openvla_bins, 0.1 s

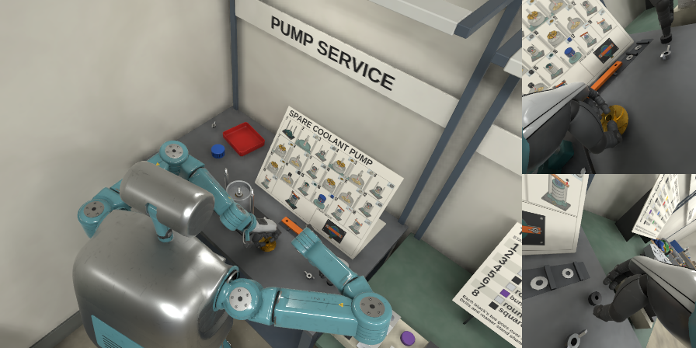R 231 335 1297, -3 65 76, 97 21 -14, 44, tips 15 18 124, 24 76 126, 7 77 125. L 22 246 1414, 5 74 67, -86 38 -35, 7, tips 18 -31 106, 19 -62 108, 6 -44 70. Base. Camera 1240, 3 -65 -76

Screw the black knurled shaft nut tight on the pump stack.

128 128 128 128 128 128 116 128 128 128 128 128 128 128 128 128 123 119 119 128 128 128 0 128 128 128 128 128 128 128 128 126 128 128 128
